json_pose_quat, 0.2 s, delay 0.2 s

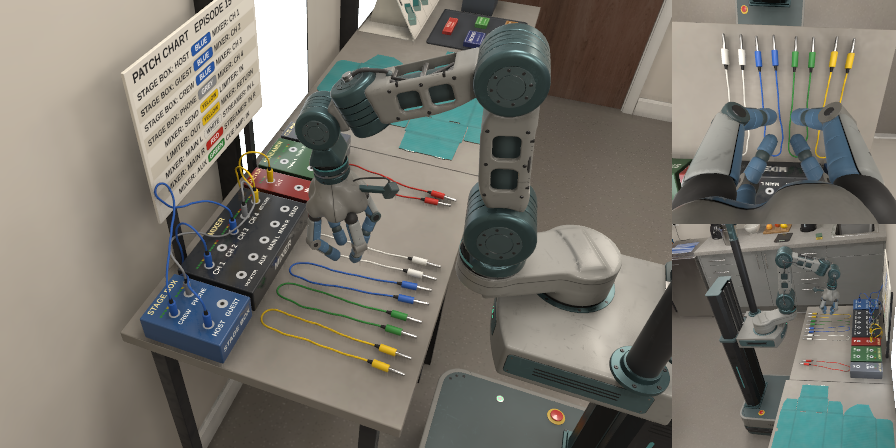R 452 113 983, -19 -1 -98, 67 73 -14, 33, tips 0 -26 158, 26 0 158, 0 26 157, -27 0 157. Base. Camera 215 845 1758, 24 -69 -68, -94 -35 2
{"arm": {"position": [0.452, 0.113, 0.983], "rotation": [0.088, -0.365, -0.926, 0.040], "gripper": 0.033, "thumb": [0.000, -0.026, 0.158], "index": [0.026, 0.000, 0.158], "middle": [0.000, 0.026, 0.157], "ring": [-0.027, 0.000, 0.157]}, "base": [0.000, 0.000, 0.000]}

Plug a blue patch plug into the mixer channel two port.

{"arm": {"position": [0.401, 0.086, 0.958], "rotation": [0.210, -0.354, -0.906, 0.095], "middle": [0.000, 0.026, 0.158], "ring": [-0.026, 0.000, 0.158]}}
